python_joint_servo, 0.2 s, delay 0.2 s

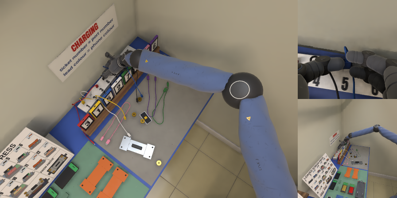R joints 9 104 -44 64 -24 16 -151, 547 -1211 882, 51 -35 -79, -63 -78 -6, 5, tips 0 -17 159, 15 7 160, -15 15 160. Torso joints 596. Base. Camera 427 -610 1880, -8 -35 -94, -98 19 1
arm.servo_j([0.150, 1.814, -0.762, 1.123, -0.417, 0.272, -2.629])
arm.gripper.move(0.005)
arm.move_thumb(0.000, -0.017, 0.159)
arm.move_index(0.015, 0.007, 0.160)
arm.move_middle(-0.015, 0.015, 0.160)
torso.move(0.596)
base.move(0.000, 0.000, 0.000)

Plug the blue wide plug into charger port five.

arm.servo_j([0.158, 1.816, -0.783, 1.135, -0.407, 0.269, -2.621])
arm.gripper.move(0.000)
arm.move_thumb(0.000, -0.012, 0.156)
arm.move_index(0.015, 0.003, 0.158)
arm.move_middle(-0.015, 0.012, 0.158)
